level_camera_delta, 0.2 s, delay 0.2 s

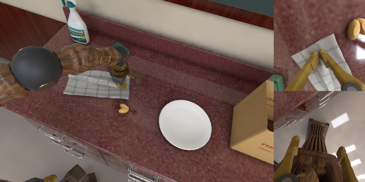R -148 431 -21, 0 100 -1, 39 -1 -92, 100. L -28 661 442, 6 100 5, -30 7 -95, 1. Camera 1574, 5 85 53, 100 -6 0

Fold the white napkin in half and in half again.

R500500500500500500500 L507467525521484473499
